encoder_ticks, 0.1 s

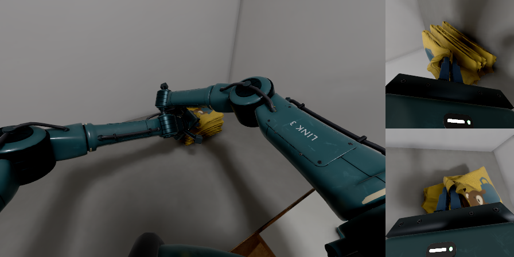R joints 92 1 -121 46 -117 61 45, 724 -117 868, 65 -35 -68, 10 -84 53, 6. L joints 84 3 -105 70 42 -27 120, 609 -157 866, 60 -59 -54, -2 67 -75, 5. Torso joints 326. Base. Head -14 39. Camera 112 -21 1265, 75 -19 -63, -25 -97 0
3097,2056,674,2570,713,2741,2560,6,3004,2078,854,2840,2528,1744,3413,5,326,0,0,2048,1886,2492

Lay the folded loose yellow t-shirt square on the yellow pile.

3093,2056,676,2565,716,2738,2556,4,3006,2074,850,2833,2538,1747,3407,0,325,0,0,2048,1886,2494
